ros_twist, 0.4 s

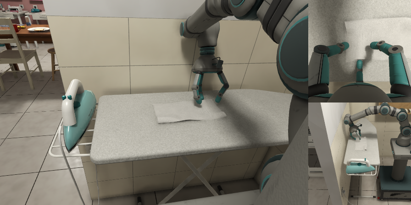R 557 -112 911, -38 0 -92, 46 87 -19, 71, tips 0 -46 179, 40 23 179, -38 22 177. Camera -62 239 1294, 83 -17 -52, -17 -98 4

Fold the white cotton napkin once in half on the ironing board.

twist: {linear: {x: 0.029, y: 0.013, z: 0.048}, angular: {x: 0.02, y: -0.01, z: 0.01}}
gripper: {position: 0.080}
thumb: {thumb_x: 0.000, thumb_y: 0.000, thumb_z: 0.000}
index: {index_x: 0.000, index_y: 0.000, index_z: 0.000}
middle: {middle_x: -0.004, middle_y: 0.002, middle_z: 0.002}
